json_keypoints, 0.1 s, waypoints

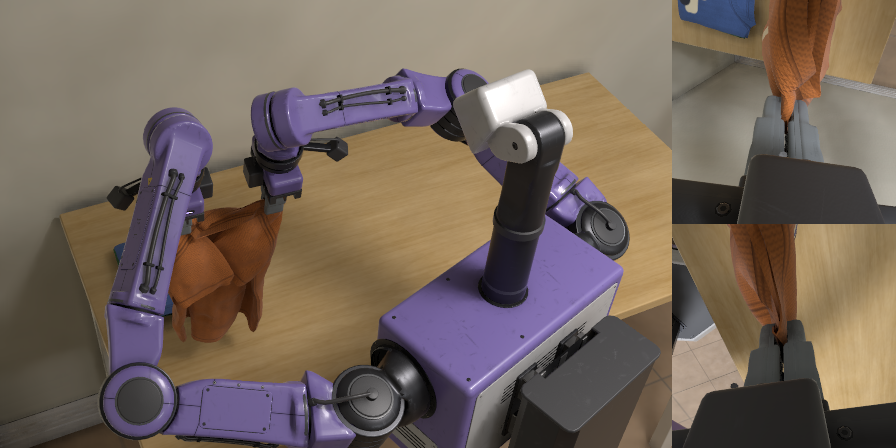R 413 112 453, 24 -9 -97, 90 -35 26, 7. L 466 248 453, 25 -9 -97, -90 35 -26, 7. Base. Camera -427 781 1466, 51 -49 -70, -67 -74 3
{"right": {"points": [384.4, 123.5, 569.2, 401.3, 117.1, 449.8, 425.4, 107.7, 456.7]}, "left": {"points": [436.5, 258.9, 569.2, 454.0, 252.8, 449.9, 478.0, 243.5, 456.8]}, "base": [0.0, 0.0, 0.000]}

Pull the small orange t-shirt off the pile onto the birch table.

{"right": {"points": [386.2, 123.5, 568.5, 403.2, 117.2, 449.1, 427.8, 107.7, 456.2]}, "left": {"points": [439.9, 259.6, 569.0, 455.5, 253.4, 449.4, 480.0, 243.9, 456.2]}, "base": [0.1, 0.0, 0.000]}
